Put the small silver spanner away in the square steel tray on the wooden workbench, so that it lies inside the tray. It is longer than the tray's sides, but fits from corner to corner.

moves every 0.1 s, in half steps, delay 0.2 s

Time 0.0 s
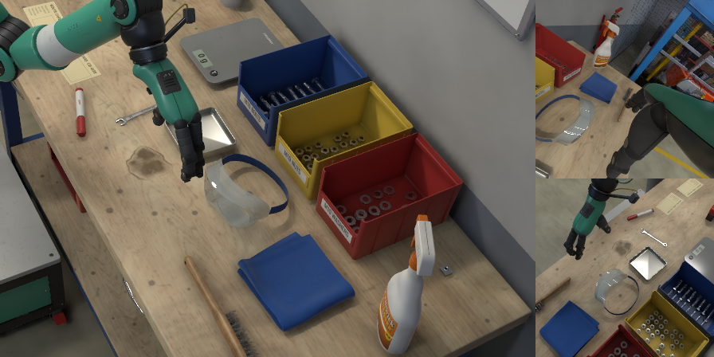C548 R491797524500600500551500414119t521487652i530630654m506630655

hold
Ri499500500m500498500
Ri497500500m500476498
Ri494500500m501446482
Ri493500499m502434454
Rm502453449
Rm502480464
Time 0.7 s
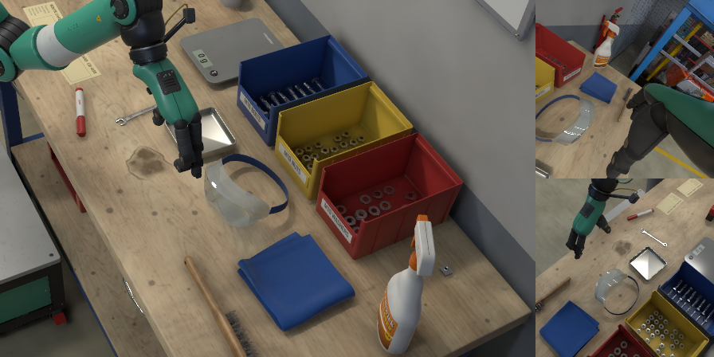C548 R491797524500600500551500414101t521486652i525629653m506587644

hold
Rm500498492
Ri499499500m500500494
R497502510t500506501i499494500
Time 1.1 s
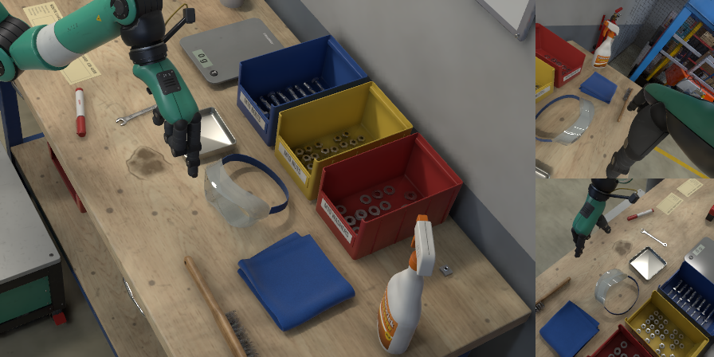C548 R491797524500600500551500414083t521486652i522625654m508554598

R492508527t500511501i500489500
R486516554500498500500t500513501i500492499
R478522581500496500500t500513500
R474524596500494500500t500512500i500494499
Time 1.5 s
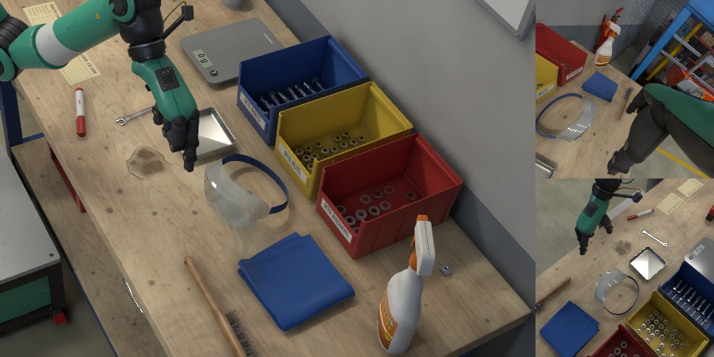C548 R490798528500600500551500414069t522495653i521614656m508555593

R472524600t500511499i500489495
R472526602501496502500t501511495i501488491
R472526602501496502500t502512486i503488483
R475528599502496501500t502511482i503489485
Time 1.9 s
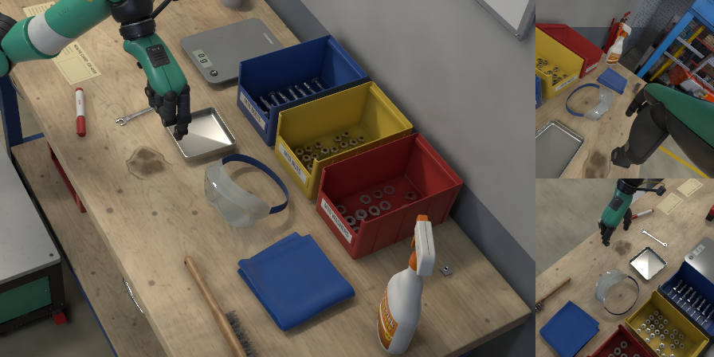C548 R484804549501600499554499416048t522510653i522603652m508555593

R473534598502494501500t501507486i502490491
R474542596501494502500t500509493i501490498
R475550591501496502500t500512498i501489500
R480562582502496501500t500509499i501495500
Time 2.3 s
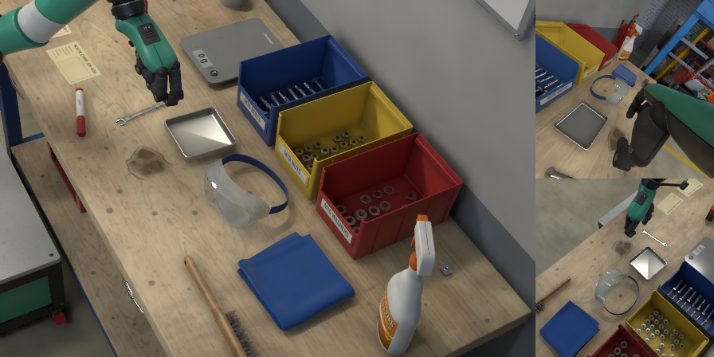C548 R479811571501600499557499418027t524524635i525588635m508555593

R481574572502496501500i501494500
R484580556502496501500t500505500
R489578538502496501500t500497500i500497499
R493562523502496501500t501504497i501492496m500500497
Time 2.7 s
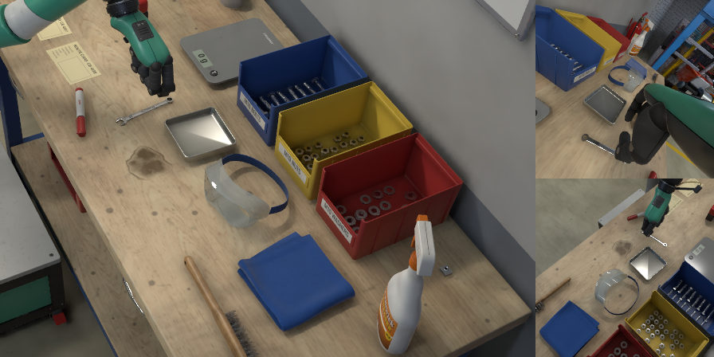C548 R474825589500600499559499420012t524534633i526579636m508554593

R497542512t500502500i500500499m500500501
R499522504i500502501m500500501
Rt500499501i500502502
R500500500500498500500t501505498i501494498m500500498
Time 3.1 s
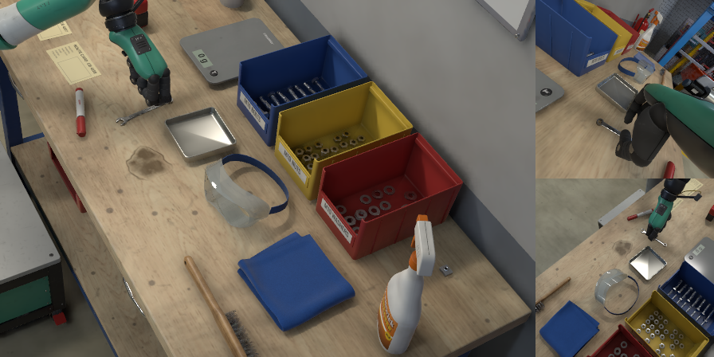C548 R473837593500600500561500421007t524537633i527575634m508554592

Rt500502500i500501500m500499500
Rm500500501
R500508500m500500501
R501522498
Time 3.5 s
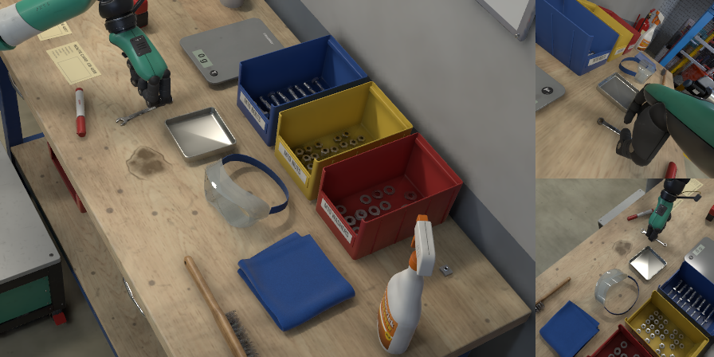C548 R473838593500600500562500421004t525540633i527575634m508554592

R501532496
R501532496
R499526498
R498520499
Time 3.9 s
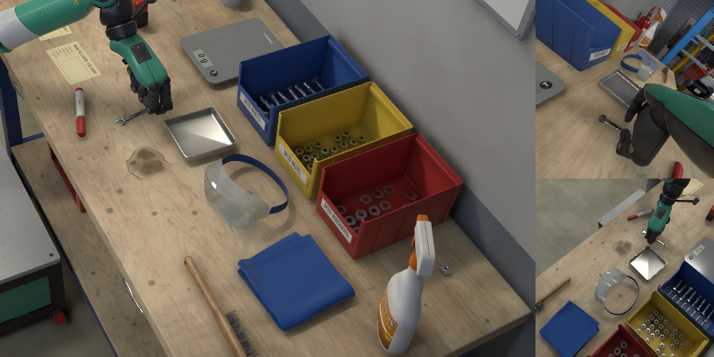C548 R473843593500600500562500421006t524539633i527578635m508554593

R500512500
hold
hold
Rt500504500i500497501
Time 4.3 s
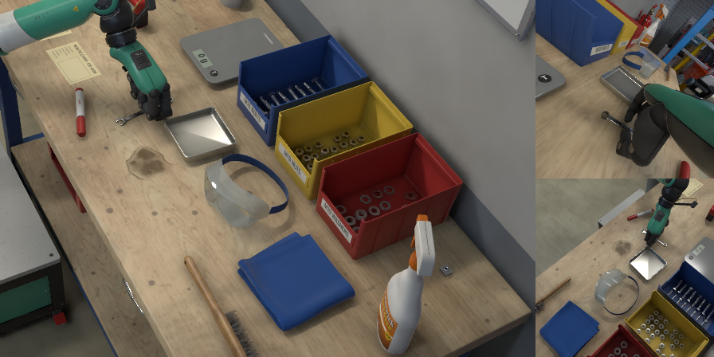C548 R473847593500600500562500421006t524539633i527577635m508554593

Rt500506500i500496501
Ri500496500
Rt500504500i500495500
Ri501495500
Rt500497500i501495500
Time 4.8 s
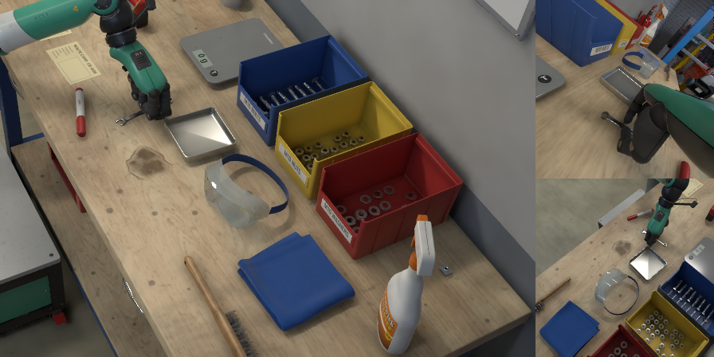C548 R473846593500600500562500421000t524544633i527574635m508554593

Rt500499500i500499500
Rt500501499i500500499m500500498
R500498500m500500496
R500492500t500503499i500499500
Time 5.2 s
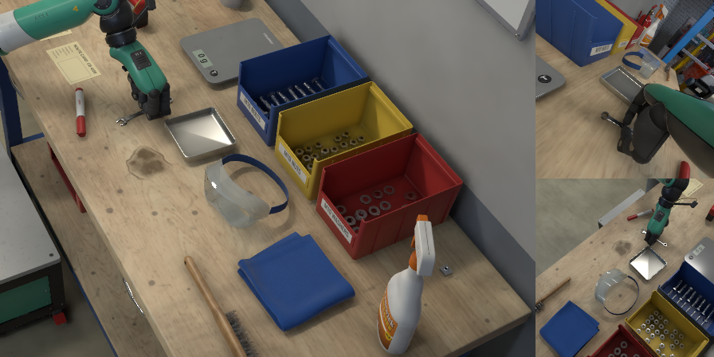C548 R473846593500600500562500421000t524543633i528569635m508554593

R500484500m500500496
R500478500m500500497
R500472500i500498499m500500497
R500466500
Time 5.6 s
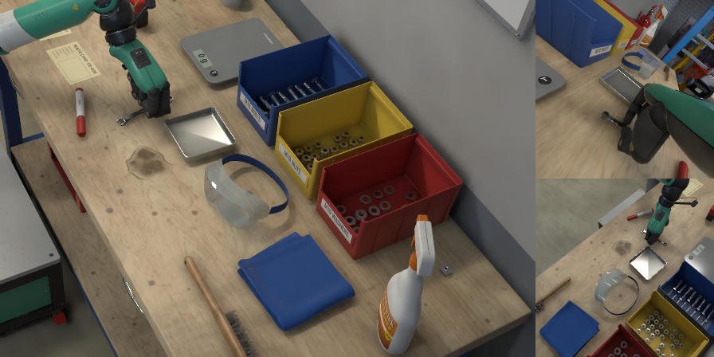C548 R473845593500600500562500421000t524545633i527570636m509554589

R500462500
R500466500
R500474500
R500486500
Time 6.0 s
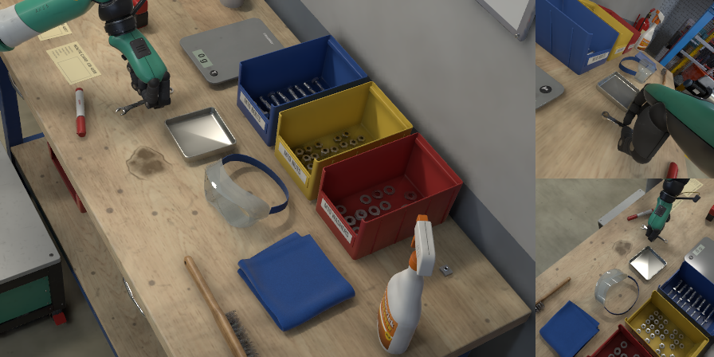C548 R473838593500600500562500421000t524545633i527570636m509554586

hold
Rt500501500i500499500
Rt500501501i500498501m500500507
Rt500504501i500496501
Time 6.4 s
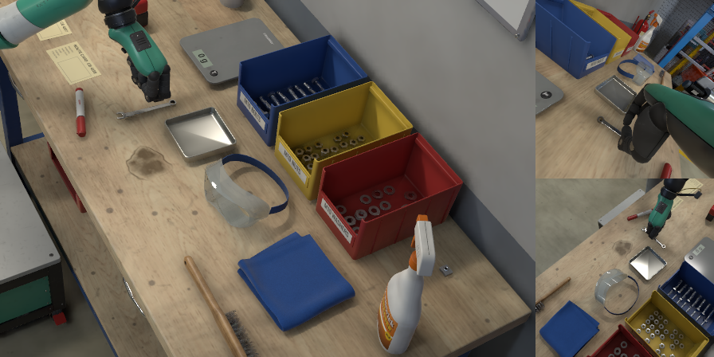C548 R473834593500600500562500421000t524547632i527569635m509554586

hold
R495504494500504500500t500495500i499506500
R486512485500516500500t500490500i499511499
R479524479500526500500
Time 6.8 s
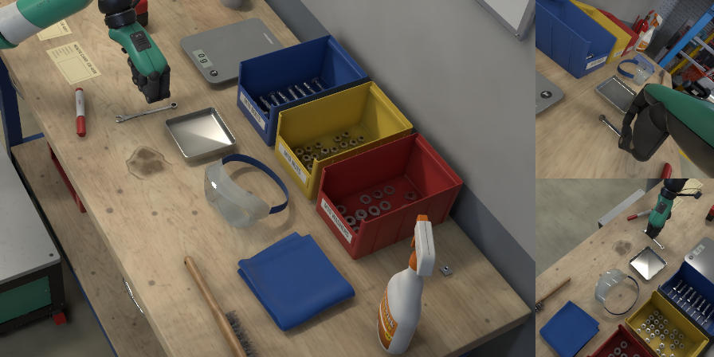C548 R473834593500600500562500421000t524549634i527566636m509554592

R484536485500530500500t500495500
R492540493500524500500
R499536498500512500500
R500528500
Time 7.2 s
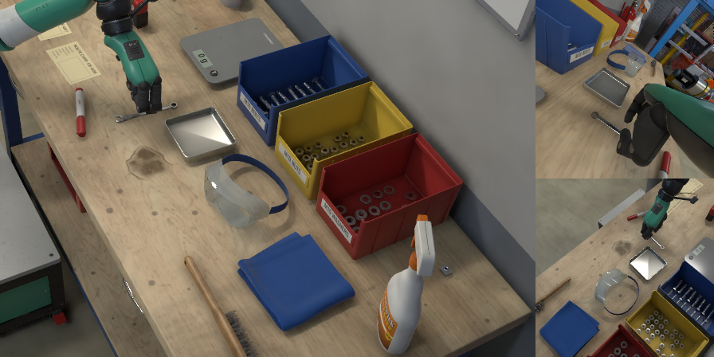C548 R469840589500600500547500412005t524540634i527577635m509554592

R500520500
R500514500
hold
hold
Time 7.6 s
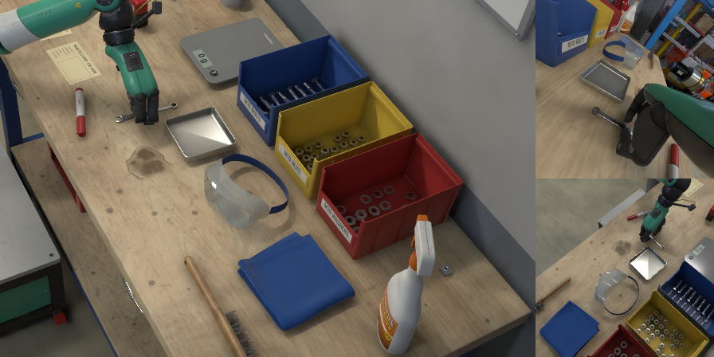C548 R469846589500600500543500410006t524539633i526577635m509554592

Rt500503500i500499501
Rt500506500i500496501
hold
R499498502t500504500i500495501
R499490502t500503500i501495500
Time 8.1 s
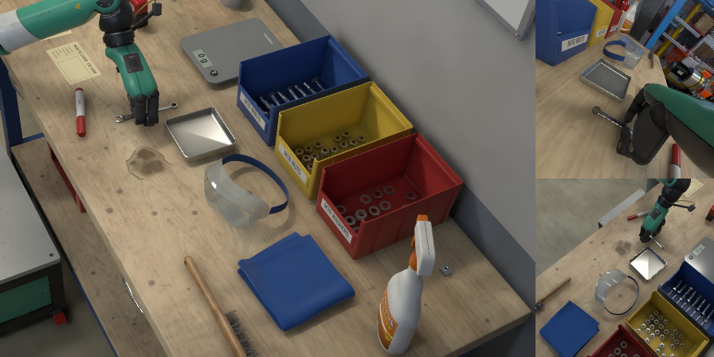C548 R469847589500600500543500410002t524542633i527575635m509554592

R500480500t500503500i501495500
R500472500t500499499i500499499
R500466500t500501498i500498498m500500498
R500462500m500500496
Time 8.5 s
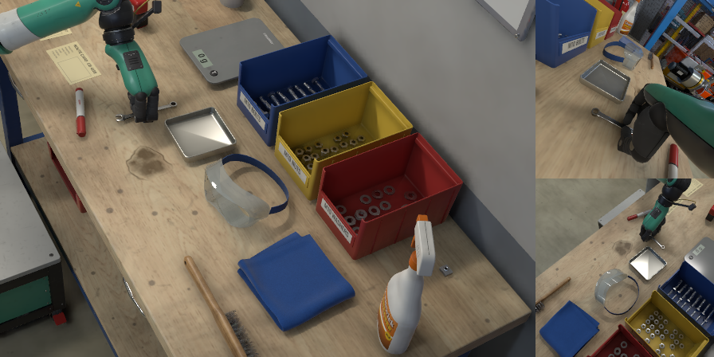C548 R469844589500600500543500410000t524545634i527571636m509554592

R500464500t501503499i501497499
R501470498m500500496
R501484498m500500497
R500494500i500498499
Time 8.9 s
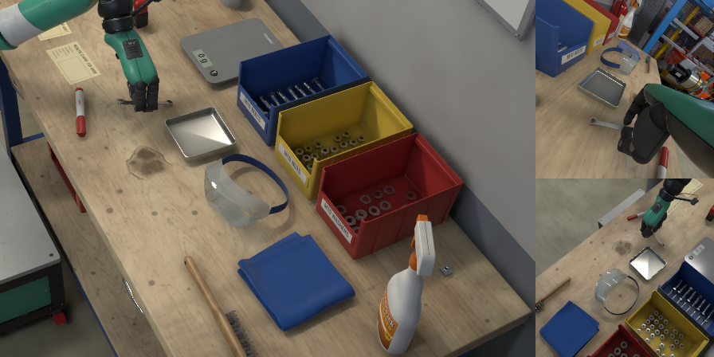C548 R469837589500600500543500410000t524544633i527570635m509554589

hold
hold
R495510496
R491522495
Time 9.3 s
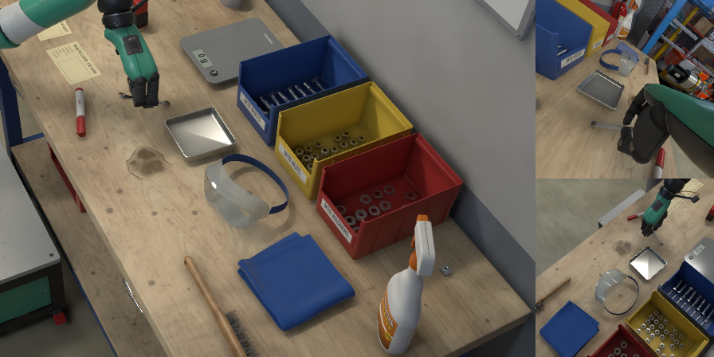C548 R469835589500600500543500410000t524544634i527570636m509554586

R489528495
R491530495
R491532495
R494530498
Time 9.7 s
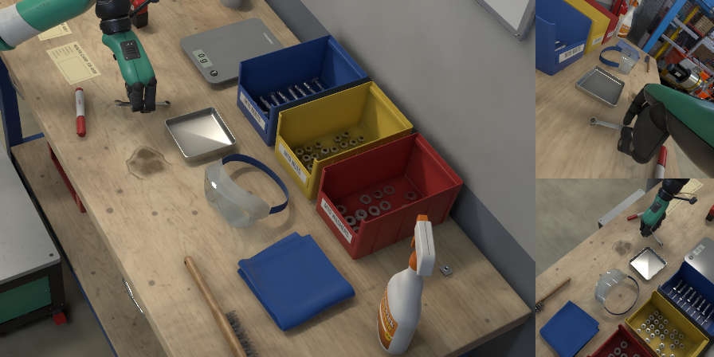C548 R468839588500600500543500410000t524544634i527570636m509554586

R496526499i500498500m500500499
R500518500t499501501i500499501m500500507
R500510500t499504501i500497501
hold
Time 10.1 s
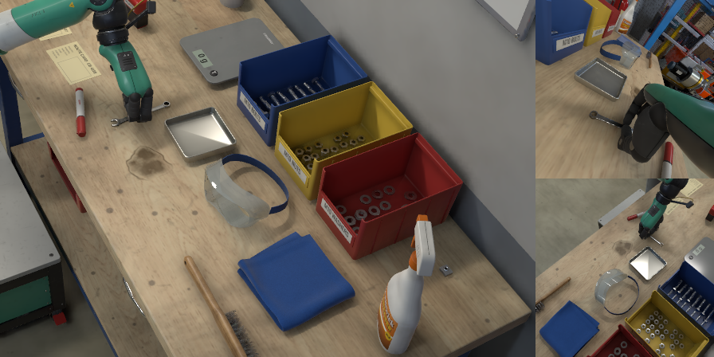C548 R466845588500600500543500410000t525547633i528568635m509554586

Rt500500499i500500501
Rt500502499i500499500m500500497
R498506501i500498500m500499496
R498494501
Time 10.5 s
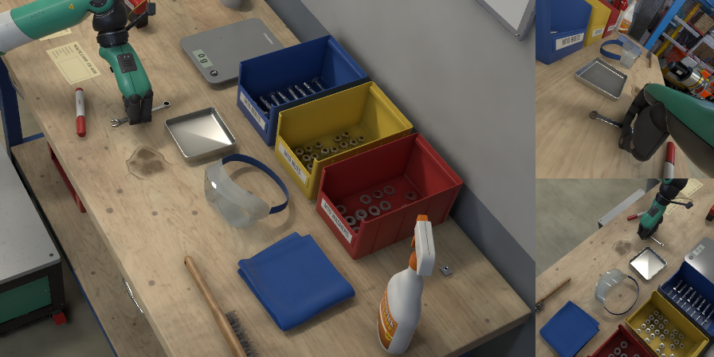C548 R466846587501600500543500410000t524548633i528566635m509554593

R501482502499498502500t501502499m500500496
R516478509500486500500
R530482513500474500500
R521490508498482499500m500501499
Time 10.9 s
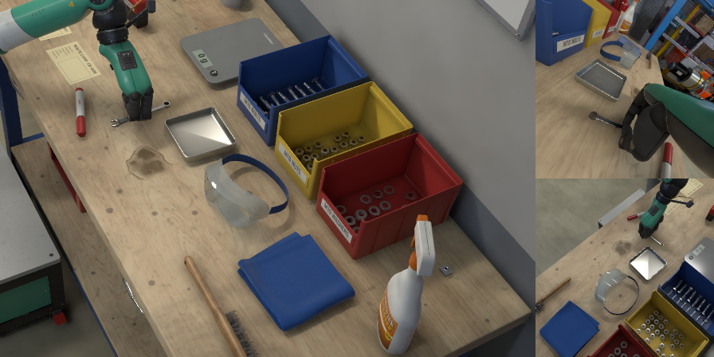C548 R467843588500600500545500410000t524549633i528565635m509554588

hold
Rm500500499
R500500500
hold
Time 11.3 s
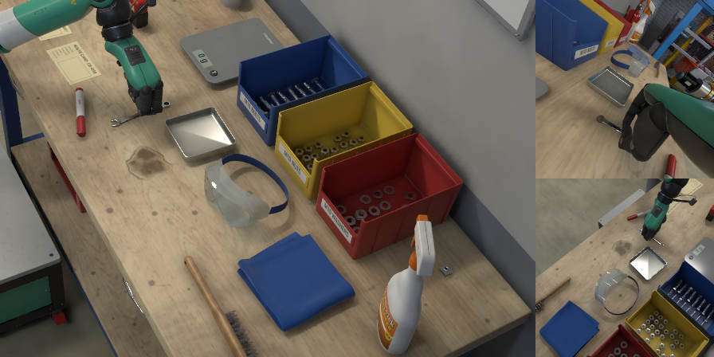C548 R470842589500600499554499416000t524549633i528565635m509555586

R500504500t500499499i500502499m500500502
R500510500t500494500i499507500m500500503
R500516500502500501500t500491500i499511500
R499520502m500500503
R498518499i499505500m500500503
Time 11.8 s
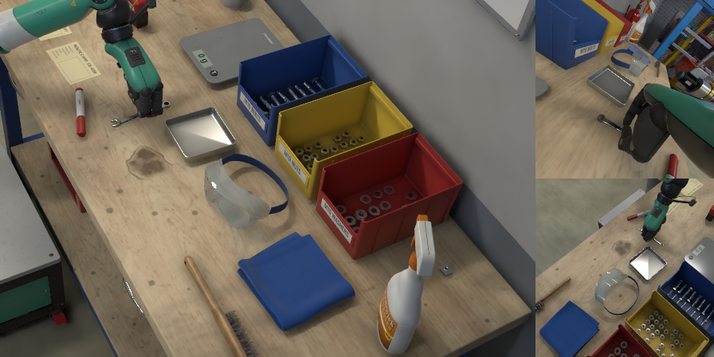C548 R470843590500600500554500416000t524545633i527570635m509554588

R498514499m500500504
hold
hold
Ri500501501
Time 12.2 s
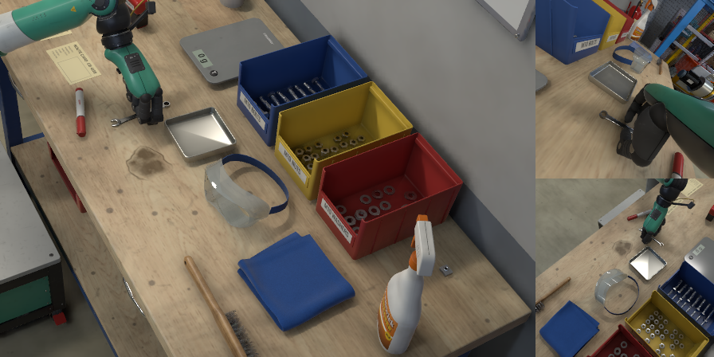C548 R470847589500600500554500416005t524539633i526577635m509554592

hold
R502502501t500504500i500498501
Rt500505500i500496500
Ri500496500
Rt500503500i500495500
Rt500503500i500496501
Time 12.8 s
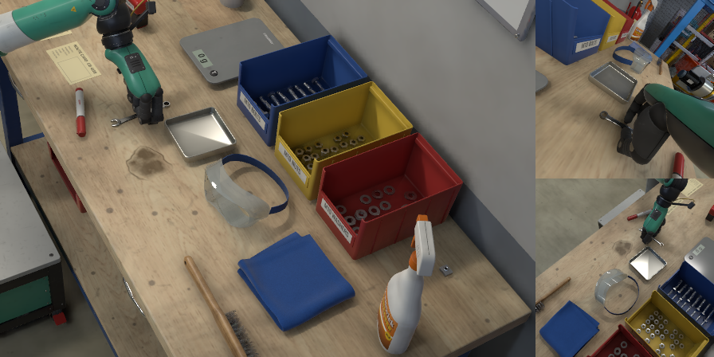C548 R470847590500600500554500416001t524543633i527574635m509554593

Rt500498500i500496501
Rt500499499i500501500
Rt500501499i500500499m500500498
Rm500500496
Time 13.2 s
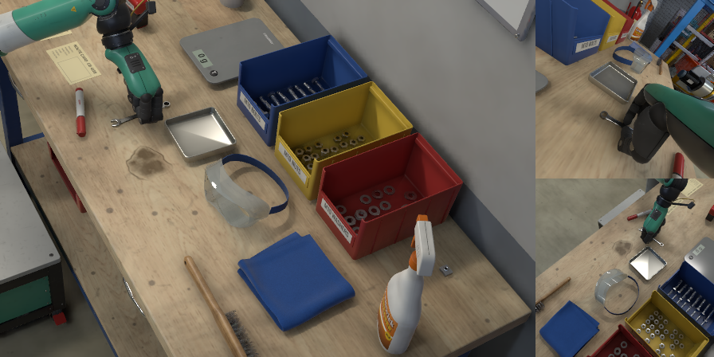C548 R470847590500600500554500416000t524544633i527570635m509554593

R500494500t500502500i500499500
R500486500m500500496
R500476500m500500497
R500470500
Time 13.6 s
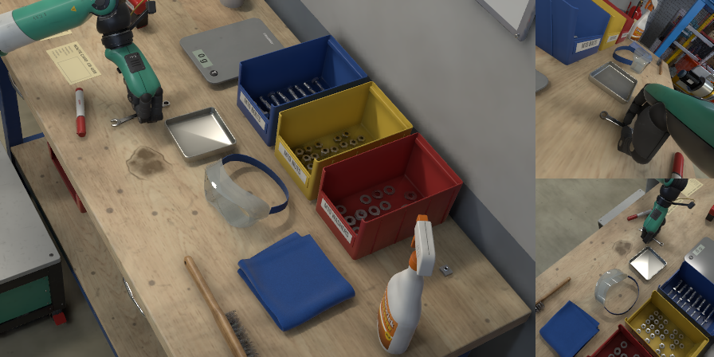C548 R470846590500600500554500416000t524545633i527570635m509554589

R500466500t500502499
R500462500m500500499
R500466500
R500474500
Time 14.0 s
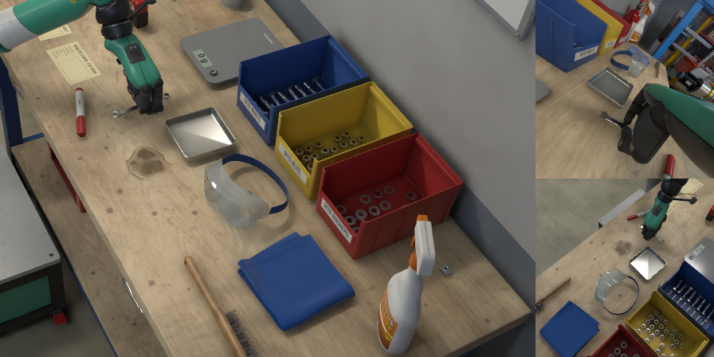C548 R470839590500600500554500416000t524545633i527570635m509554586

R500486500
Ri500498499
hold
hold
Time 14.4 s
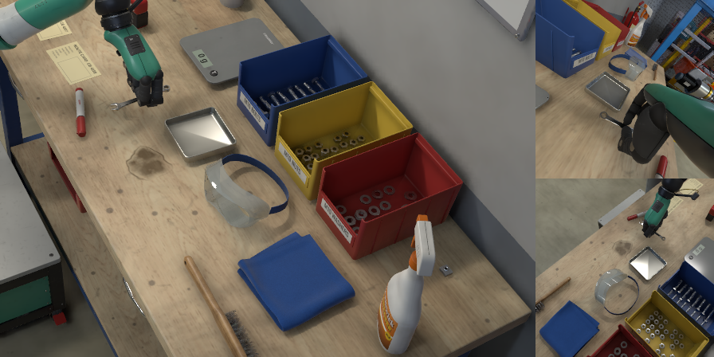C548 R470835590500600500554500416000t524545633i527570635m509554586

R502498499500494500500
R505496497500488500500
R509494497501478498500
R515492498503470497500
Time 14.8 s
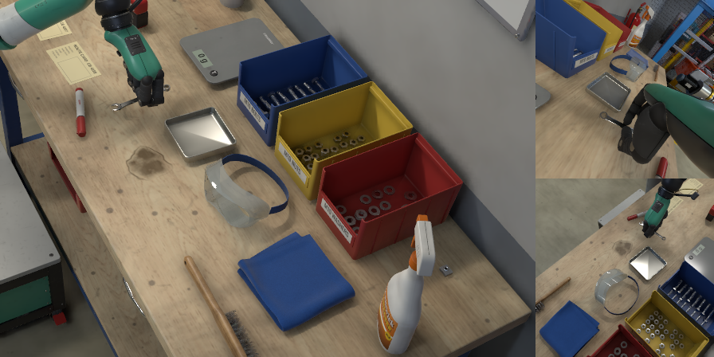C548 R471834590500600500556500417000t524545633i527570635m509554586

R520490496503466497500
R523488494504464495500
R523488494504466495500
R525490495505466497500
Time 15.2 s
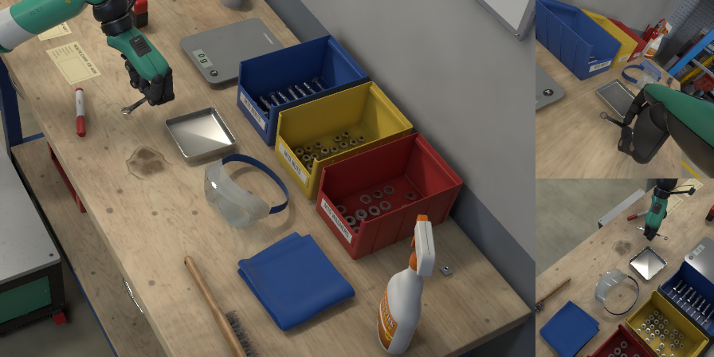C548 R475833589501600502574500433000t524545633i527570635m509554586

R525490495505464497500
R525490495505464497500
R525492495505466497500
R525492495505466497500
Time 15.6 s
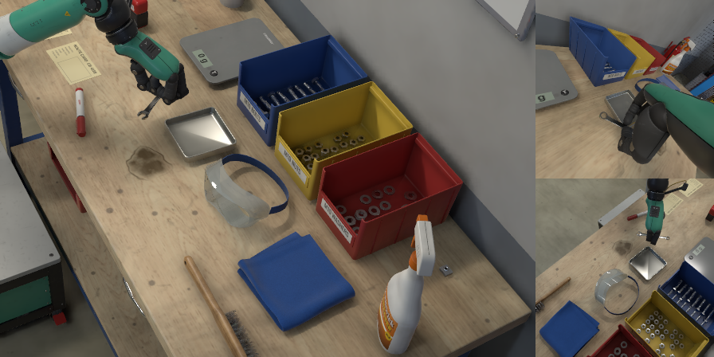C548 R480831588502600506590501455000t524545633i527570635m509554586

R525490495505464497500
R525492495504464499500
R525494495506466500500
R525494495506466500500
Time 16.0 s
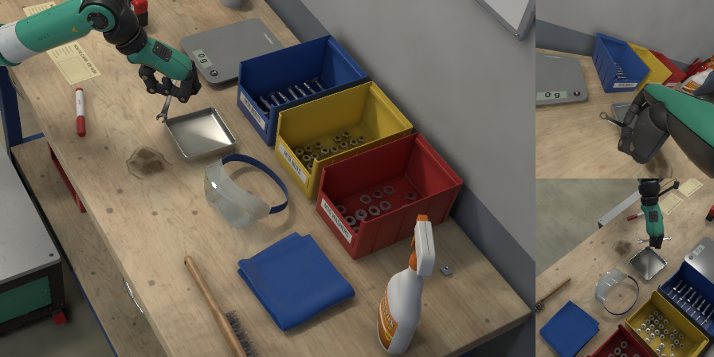C548 R486829587501600510598500482000t524545633i527570635m509554586

R527494493504466499500
R527494493504466499500
R526496495506466502500
R526500495506466502500
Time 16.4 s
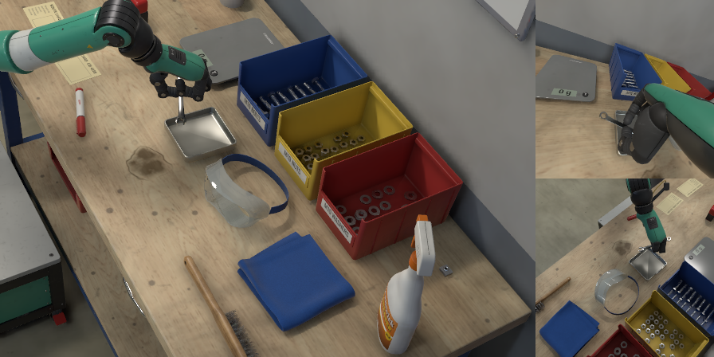C548 R491828586498599513600501508000t524545633i527570635m509554586

R525502495506464500500
R518506497504466501500
R511506497502476501500
R506504500502486501500
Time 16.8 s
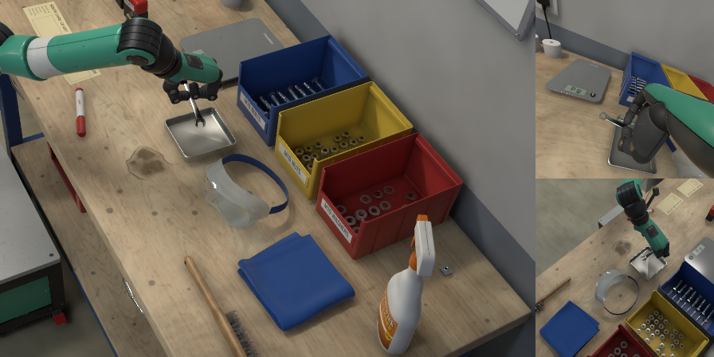C548 R496828585493598516594501535000t524545633i527570635m509554586

R502500499502494501500
hold
R500500500
hold
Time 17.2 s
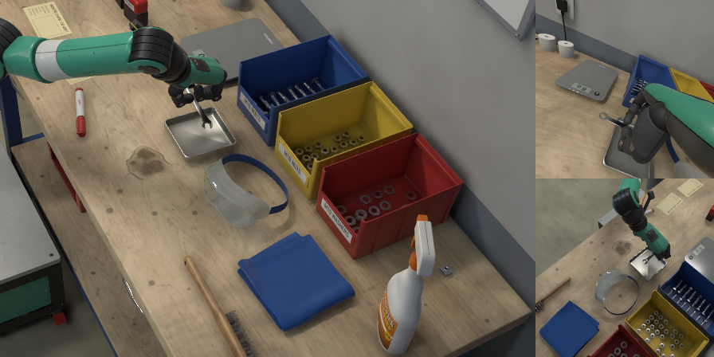C548 R498829585491598516590501544000t524545633i527570635m509554586

R500502500
R500514500
R500528500498500499500
R498538499497500497500
R498542501
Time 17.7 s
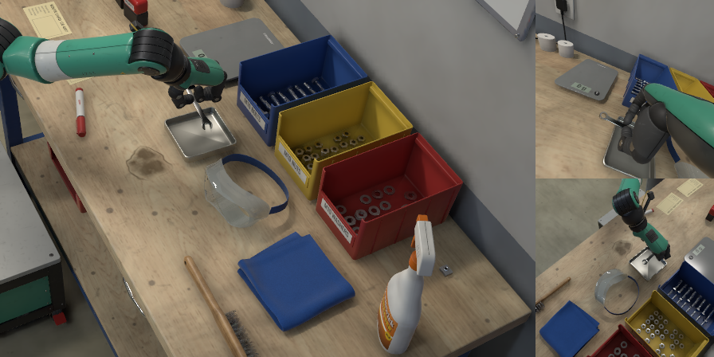C548 R498830585491598516590501544000t524545633i527570635m509554586

R500540500498502499500
R500532500
R500522500
R500514500
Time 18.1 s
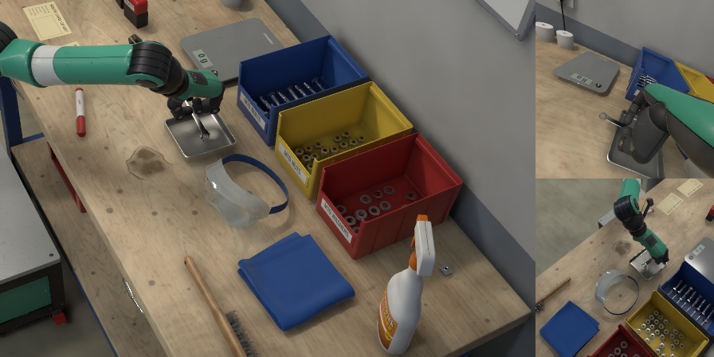C548 R498839585492599515590501544000t524545633i527570635m509554586

R500506500
hold
hold
Rt500501500i500499500
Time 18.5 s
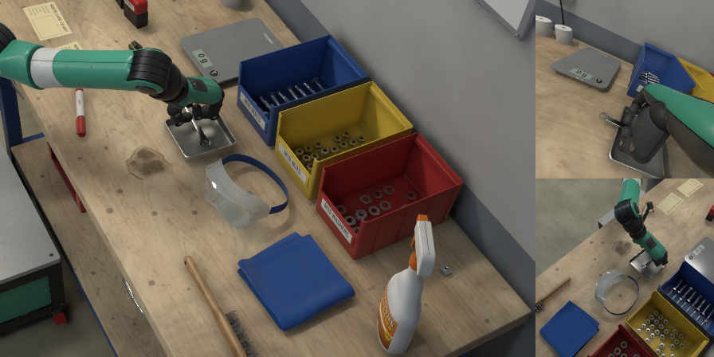C548 R498843585492599515590501543000t524545633i527570635m509554586

Rt500500499i500499500
Rt500499500i500501500
Rt500498500i500502500
Rt500497500i500503500
Rt500495500i499506500m500500502
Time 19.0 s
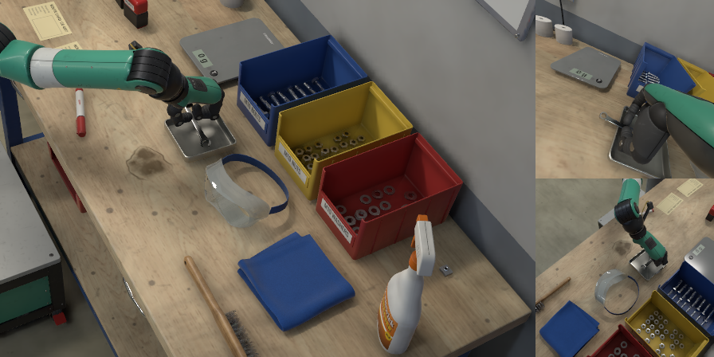C548 R498843585492599515590501543000t524544633i527570635m509554586

Rt500495500i499507500m500500504
Rm500500505
Rm500500504
Rm500500503
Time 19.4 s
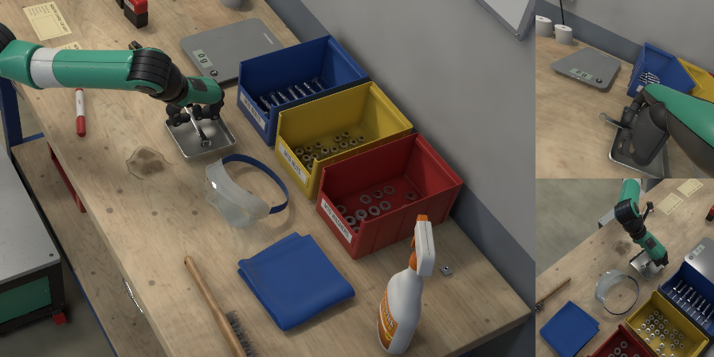C548 R498843585492599514590501543005t524540633i527576635m509554588

R500494500
R498482501497498497500
R496464505493498496500
R495442511489498495500
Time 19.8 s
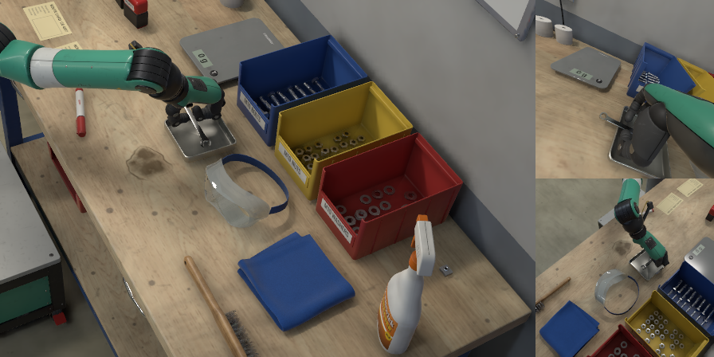C548 R498842585492599514590501543008t524538633i526579635m509554592

R490430520487496494500
R481432528487496494500
R480448532489496495500
R483466528493498496500
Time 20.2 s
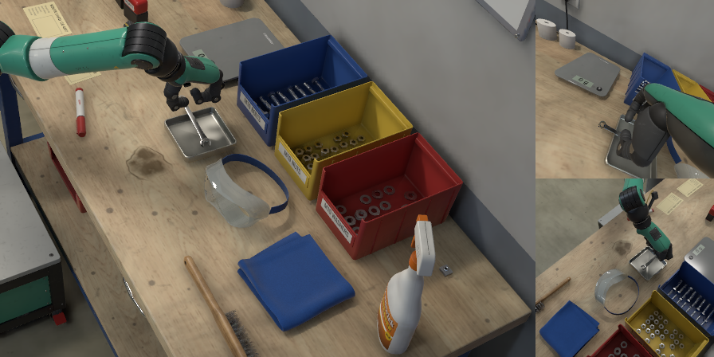C548 R496830587496600507589500545008t524538633i526579635m509554592

R490480518496498499500
R496492507498498499500
hold
hold
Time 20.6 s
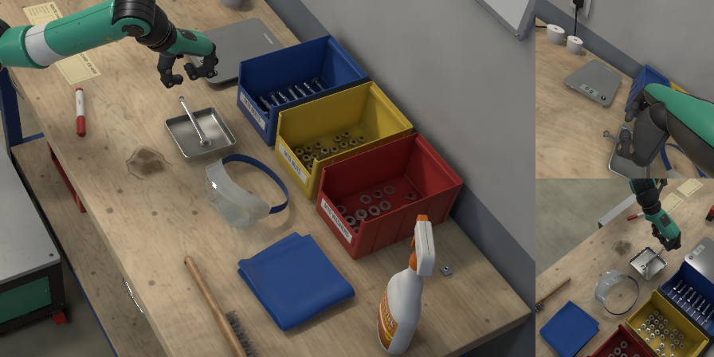C548 R493822592500600500588500547008t524538633i526579635m509554592

hold
Rt501499502i500502503
Rt501491511i497512513
Rt501478519i495530519
Rt498461517i496542513
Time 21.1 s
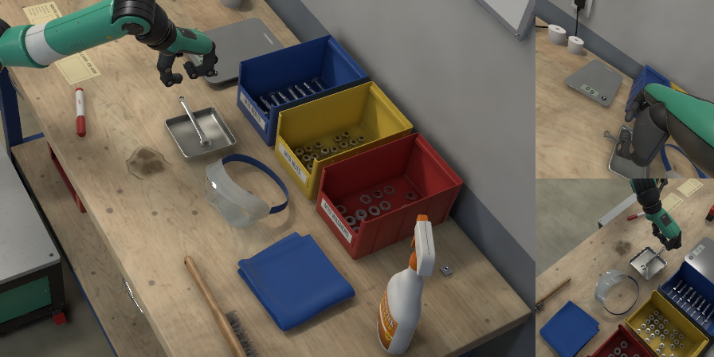C548 R493822593500600500588500547009t524537634i526580637m509554592

Rt499462508i499534503
Rt498472500i500516499
Rt498486498i500507499
hold
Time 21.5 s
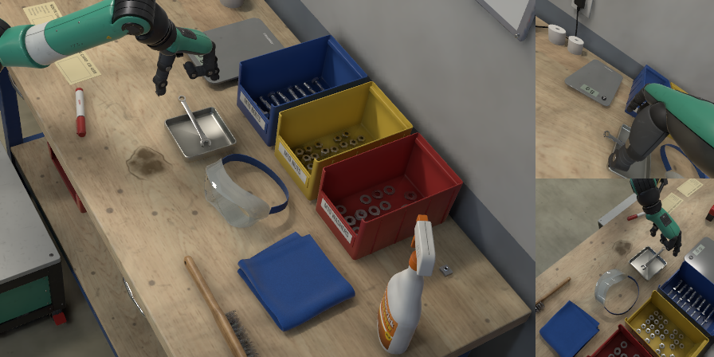C548 R493822593500600500588500547073t523496654i521625654m509554592

hold
R496504499503500497500t500509501i500496501
R491508495505500491500t500511501i500491501
R486516492508500486500t500512501i500488501
